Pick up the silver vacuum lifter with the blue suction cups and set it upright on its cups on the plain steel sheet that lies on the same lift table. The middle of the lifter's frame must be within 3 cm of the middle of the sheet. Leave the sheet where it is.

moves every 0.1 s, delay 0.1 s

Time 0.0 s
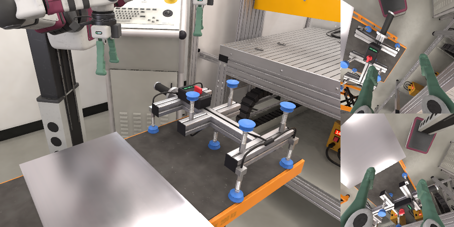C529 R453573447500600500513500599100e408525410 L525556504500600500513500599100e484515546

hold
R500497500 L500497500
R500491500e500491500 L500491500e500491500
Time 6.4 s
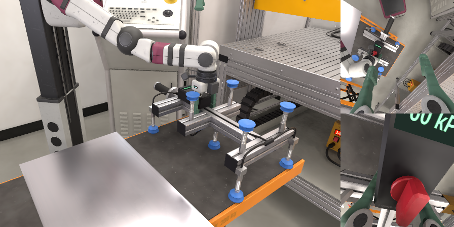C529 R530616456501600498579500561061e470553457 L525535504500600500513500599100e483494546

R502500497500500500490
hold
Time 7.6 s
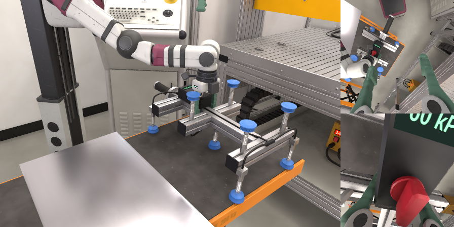C529 R530614454501600497580501561060e468555455 L527536503499600500513500599100e483494546

R497460500495500495500
R493464499
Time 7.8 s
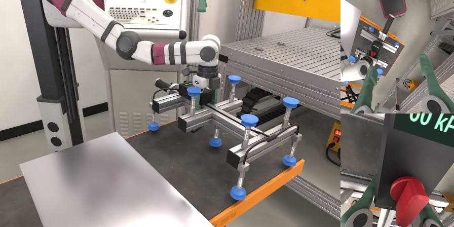C529 R530610454502600496580501561060e468556455 L527536503499600500513500599100e483494546

R491474498
R493485499
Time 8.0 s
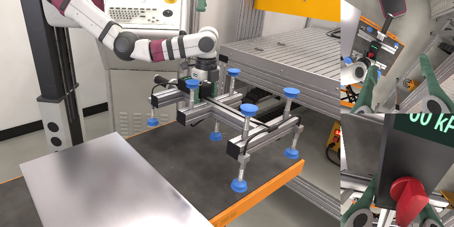C529 R529605453503600495580501561060e466556453 L526536504499600500513500599100e484494546

hold
R500489501
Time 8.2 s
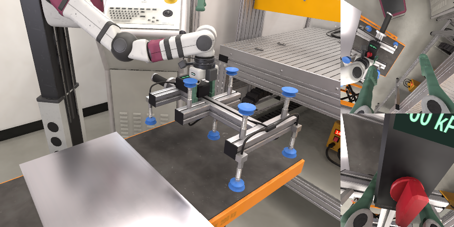C529 R528605453503600495580501560060e466556452 L526536503500600500513500599100e484494546

R499489502496499497500
R498488503496499496500
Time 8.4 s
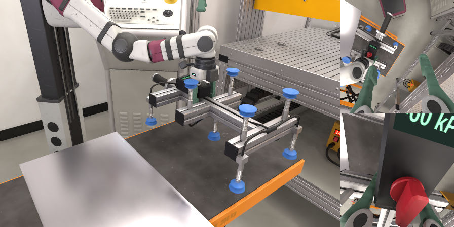C529 R529605452503600495579501561060e466557452 L527536503499600500513500599100e484494546

hold
hold
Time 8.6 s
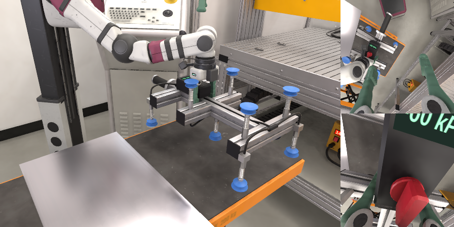C529 R529605452504600494579500561060e465557452 L527536503499600500513500599100e484494546

R497488502497501497500
hold
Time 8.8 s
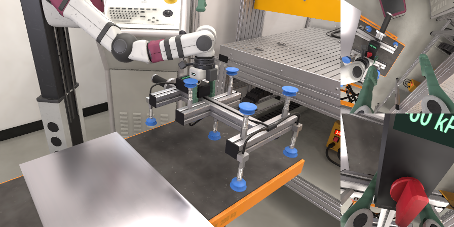C529 R528605453504600494580500561060e465557452 L526536503500600500513500599100e484494546

R496489501
R491489498
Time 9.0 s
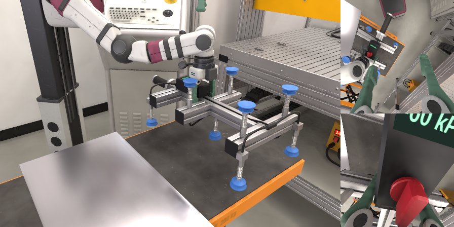C529 R528605452505600493580500560060e465558452 L526536503500600500513500599100e484494546

R485489493
R479489489497500498500
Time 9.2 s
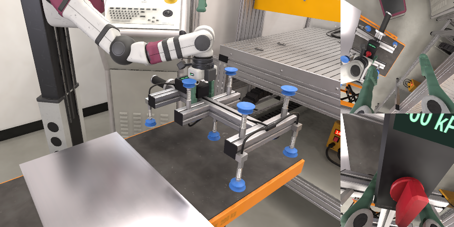C529 R527605451505600493579500561060e464558451 L527536503499600500513500599100e484494546

R473489485
R469489481
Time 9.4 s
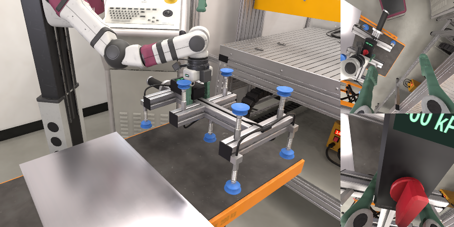C529 R521604447506600493579500561060e458562446 L526536503499600500513500599100e484494546

R464489477
R459490474
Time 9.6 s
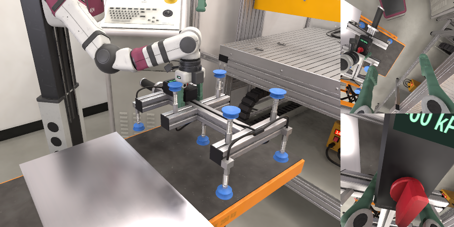C529 R514604442506600493579500561060e451564441 L526536503499600500513500599100e484494546

R456490472
R454490471
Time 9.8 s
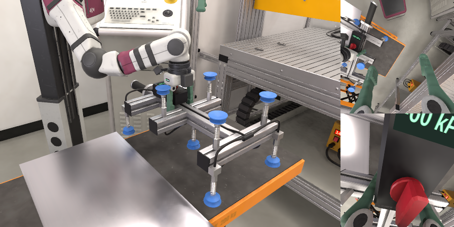C529 R505604435506600493579499561060e443564434 L526536503499600500513500599100e484494546

R454490471
R454490471
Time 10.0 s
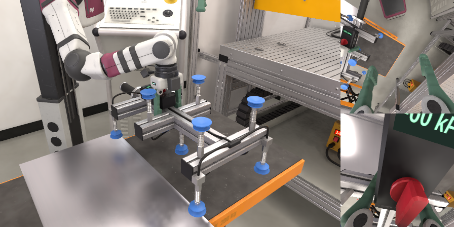C529 R495604428506600494579499561060e433563427 L526536503499600500513500599100e484494546

R455490471498501500500
R455490471
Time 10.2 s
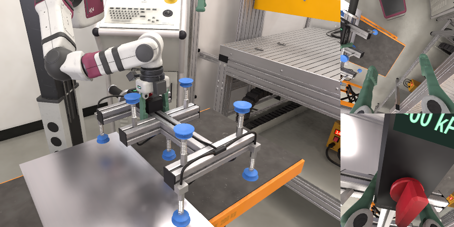C529 R486604421506600494579499561060e423559421 L526536503500600500513500599100e484494546

R455490472498501501500
R455489472
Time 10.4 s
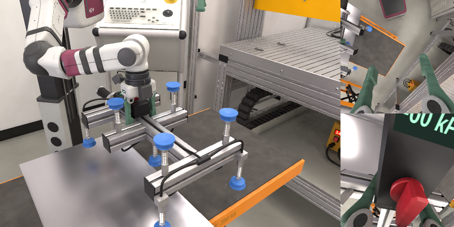C529 R476605414505600495580499561061e413553416 L526536503500600500513500599100e484494546

R456490472
R457491472497500500500
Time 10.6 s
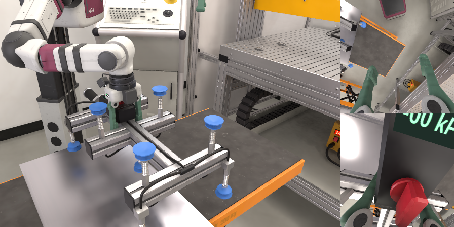C529 R469604409504600496579499561061e409549414 L526536503500600500513500599100e484494546

R460495475497501501500
R466500479
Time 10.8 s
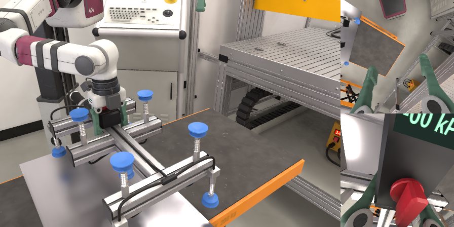C529 R460605402504600496579499561061e401541411 L526536503500600500513500599100e484494546

R475505485
R484508491
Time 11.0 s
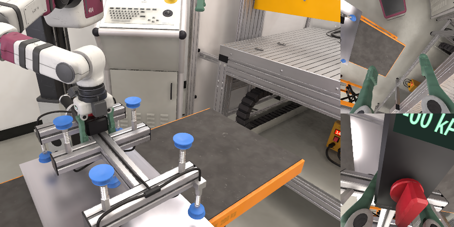C529 R453608398503600496580500560060e396536411 L525536503500600500513500599100e484494546

R492508497
R496504501
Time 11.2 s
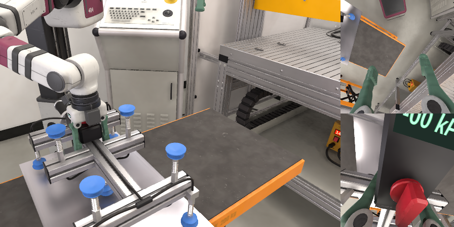C529 R450612396502600496580501560060e394538411 L525536503500600500513500599100e484494546

R499500502
R498497503
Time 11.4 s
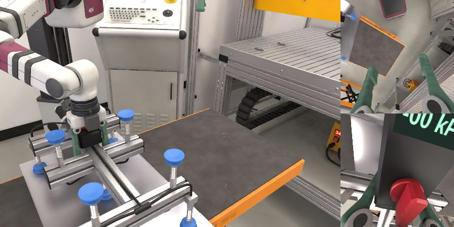C529 R450616395503600495580501560061e393541412 L526536503500600501513500599100e484494546

R499496503
R499498503
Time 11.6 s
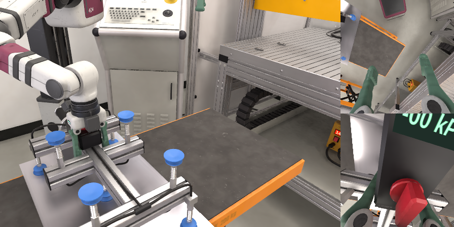C529 R450616395503600495580501560061e393541412 L525536503500600500513500599100e484494546

R499499503
hold
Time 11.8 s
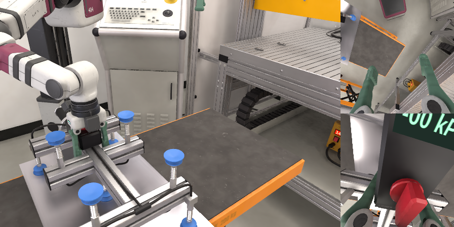C529 R450616395503600495580501560060e394542413 L525536503500600500513500599100e484494546

hold
R500491502 Le502505501
hold
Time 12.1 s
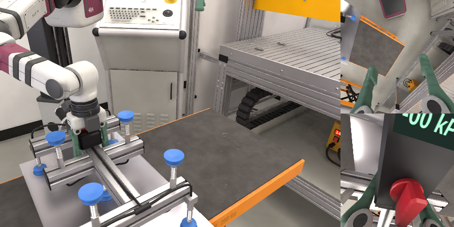C529 R450616395503600495580501560060e394541412 L525536503500600500513500599100e484495546

hold
hold
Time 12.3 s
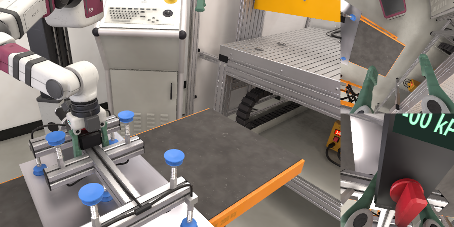C529 R450616395503600495580501560060e393541412 L526536503500600500513500599100e484495546

R498489504
R498489504497500499500
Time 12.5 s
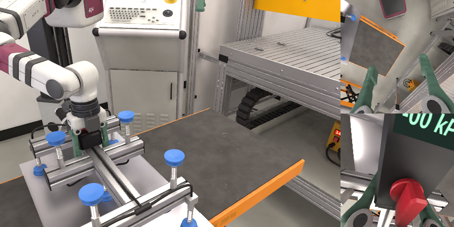C529 R450616395503600495580501560060e394541412 L525536503500600500513500599100e484495546

hold
R500490503498500499500
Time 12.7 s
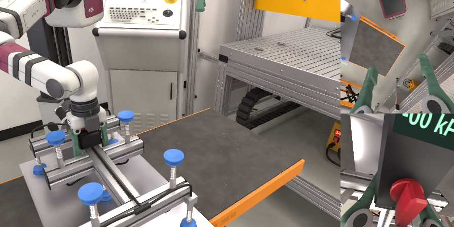C529 R450616395503600494580501560060e393541412 L526536503500600500513500599100e484495546

hold
R498489505
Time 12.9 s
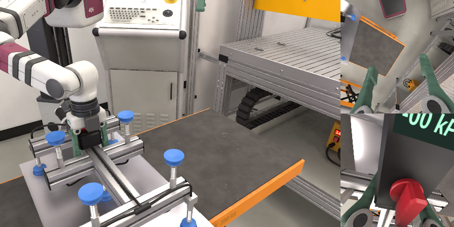C529 R450616395503600495580501560060e393541412 L525536503500600500513500599100e484495546

hold
hold
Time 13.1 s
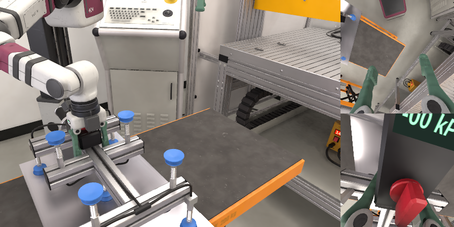C529 R450616395503600495580501560060e393541412 L526536503500600500513500599100e484495546

hold
R499497503499500500520
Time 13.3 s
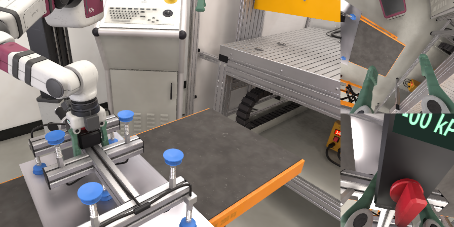C529 R450615395503600495580501560060e393540412 L526536503500600500513500599100e484495546

hold
hold
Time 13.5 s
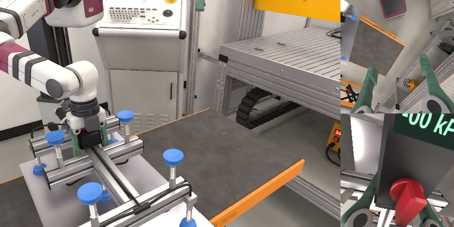C529 R450616395503600495580501560060e393541412 L525535503500600500513500599100e484495546

hold
hold
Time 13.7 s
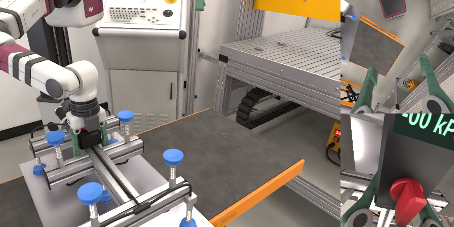C529 R450615395503600494580501560066e393541412 L525536503500600500513500599100e484495546

R498500502
R499501501500500500500
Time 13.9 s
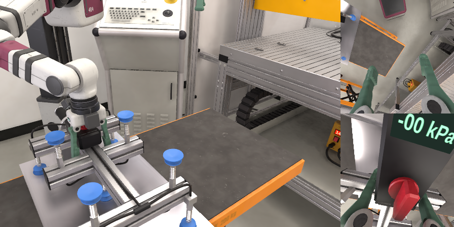C529 R450614396503600494580501560080e393541412 L525536504500600500513500599100e484495546

hold
R499501499500500500504
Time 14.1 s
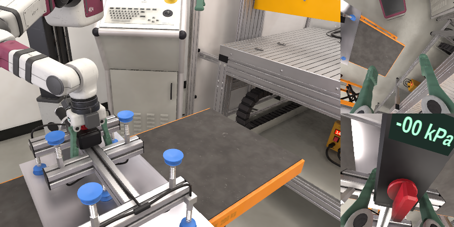C529 R450615396503600494580501560081e393541412 L525536504500600500513500599100e484495546

R499497501501500500500
R498492503502500501500
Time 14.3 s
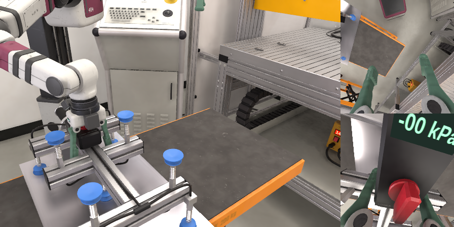C529 R450615396503600494580501560081e393541412 L525536504500600500513500599100e484495546

R497480504504499503500
R496466505507499506500
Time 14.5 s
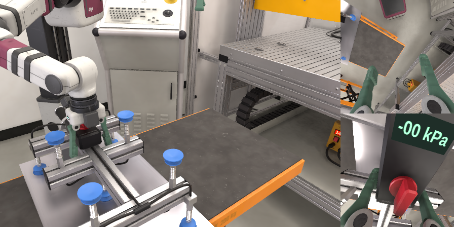C529 R449611397501600497580501561084e393537411 L525536504500600500513500599100e484495546

R496460505510500508500
R496459505513501510516
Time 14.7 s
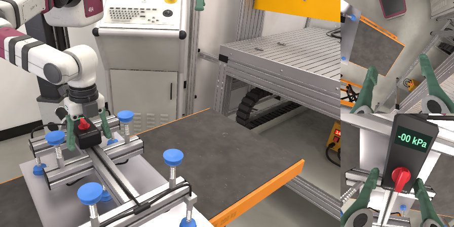C529 R448604398497600502579501561085e394534410 L525535504500600500513500599100e484495546

R496459506514500510500
R496461506512500509500
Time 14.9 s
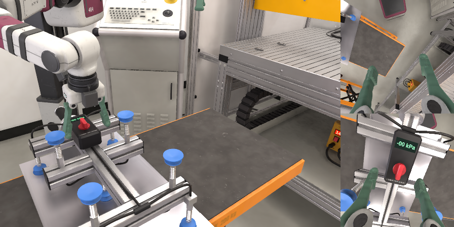C529 R448595399490599512580501560092e397529409 L525536504500600500513500599100e484495546

R495468506508500507500
R495476506505500504500
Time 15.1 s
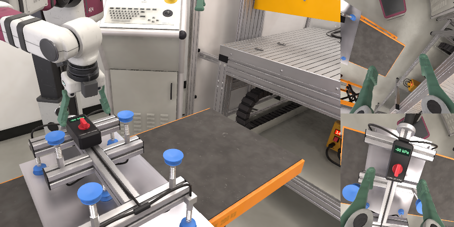C529 R447586400484596521579501561100e400525408 L525536504500600500513500599100e484495546

R496486505
hold
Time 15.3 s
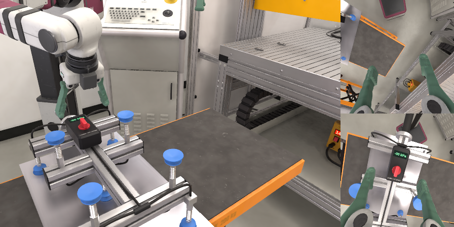C529 R446582401482596522579500561100e400522408 L525536504500600500513500599100e484495546

hold
R500500500
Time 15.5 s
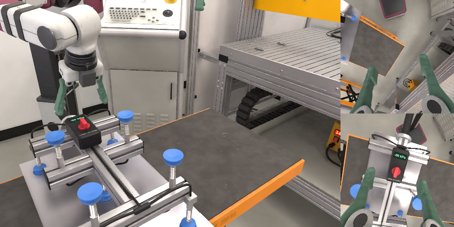C529 R445582401482596523579500561100e400522408 L525535504500600500513500599100e484495546

hold
hold
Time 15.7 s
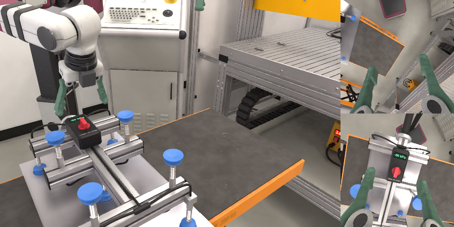C529 R446582401482596523579500561100e400522408 L525535504500600500513500599100e484495546

hold
hold
hold
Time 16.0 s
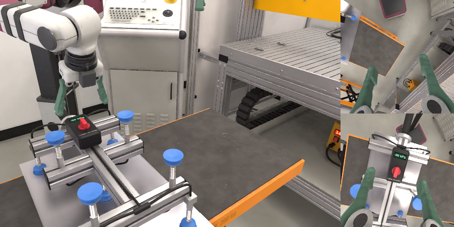C529 R446582401482596523579500561100e400522408 L525536504500600500513500599100e484495546

hold
hold
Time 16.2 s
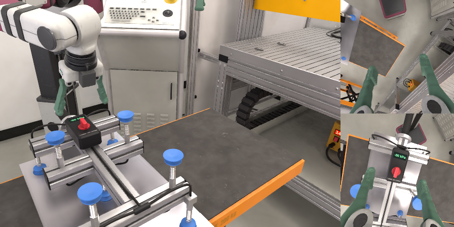C529 R445582401482596523579500561100e400522408 L525535504500600500513500599100e484495546

hold
hold
